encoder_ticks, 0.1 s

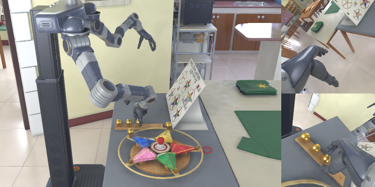R joints 55 61 -113 87 100 -56 -82, 364 -126 824, 0 0 -100, -28 96 0, 46, tips 15 16 125, 24 77 126, 6 77 125, -10 41 66, -21 39 59. L joints 63 62 1 43 37 -102 -80, 420 631 999, -1 0 -100, -90 43 0, 96, tips 15 12 123, 21 -106 124, 4 -106 125, -13 -107 122, -28 -104 102. Torso joints 650. Base. Camera 352 -1539 1650, 1 90 -43, 100 -1 1
2679,2746,757,3043,3187,1410,1120,46,15,16,125,24,77,126,6,77,125,-10,41,66,-21,39,59,2765,2754,2058,2534,2468,893,1134,96,15,12,123,21,-106,124,4,-106,125,-13,-107,122,-28,-104,102,650,0,0,2048

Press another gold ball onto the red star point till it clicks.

2679,2745,758,3040,3187,1410,1119,23,15,29,125,24,65,126,6,65,125,-10,41,66,-21,40,59,2765,2754,2058,2534,2468,893,1134,96,15,12,123,21,-106,124,4,-106,125,-13,-107,122,-28,-104,102,650,0,0,2048
